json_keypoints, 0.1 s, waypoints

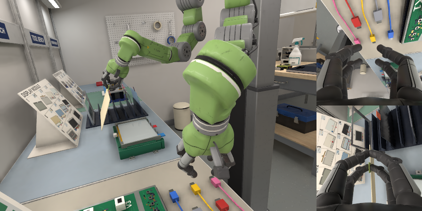R 545 -95 222, 46 -59 -66, -85 -8 -52, 0, tips 18 -4 145, 18 5 146, -18 6 146, -18 -5 146. L 339 460 98, -9 -44 -90, 98 -21 0, 31, tips 18 23 146, 18 -23 146, -18 -23 146, -18 22 146. Base. Camera 494 805 371, -18 -94 -30, -97 22 -10
{"right": {"points": [489.0, -24.9, 301.4, 553.1, -94.5, 227.0, 536.1, -96.1, 216.5], "thumb": [18.4, -4.0, 144.9], "index": [18.4, 4.9, 145.5], "middle": [-18.4, 6.4, 145.6], "ring": [-18.4, -4.7, 145.7]}, "left": {"points": [349.9, 512.2, 205.9, 363.8, 454.5, 98.6, 314.3, 465.0, 98.4], "thumb": [18.3, 23.2, 146.5], "index": [18.4, -23.4, 146.2], "middle": [-18.4, -23.2, 146.1], "ring": [-18.4, 22.2, 146.1]}, "base": [0.0, 0.0, 0.000]}

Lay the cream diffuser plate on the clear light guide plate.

{"right": {"points": [436.9, 1.9, 287.0, 511.2, -65.5, 220.5, 496.0, -66.7, 207.6], "thumb": [18.4, 23.2, 125.3], "index": [18.4, -34.4, 113.5], "middle": [-18.4, -34.3, 113.8], "ring": [-18.4, 35.9, 112.1]}, "left": {"points": [350.3, 510.9, 205.8, 363.6, 453.4, 98.2, 313.9, 464.0, 98.5], "index": [18.4, -23.2, 146.2], "middle": [-18.4, -23.3, 146.1], "ring": [-18.4, 22.3, 146.0]}, "base": [0.1, -0.2, 0.001]}
